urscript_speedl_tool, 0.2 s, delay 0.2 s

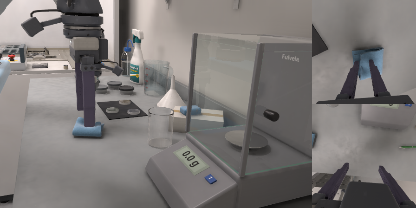R -125 177 503, 0 100 0, 38 0 -93, 80. L -182 309 802, 1 100 -9, 6 -9 -99, 26. Camera 1243, 1 30 95, 100 -4 0

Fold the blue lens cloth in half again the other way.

speedl(in_tool([0.000, 0.000, 0.000, 0.00, 0.00, 0.00]), a=5) # right
rq_move(0) # right
speedl(in_tool([0.000, 0.000, 0.000, 0.00, 0.00, 0.00]), a=5) # left
rq_move(172) # left
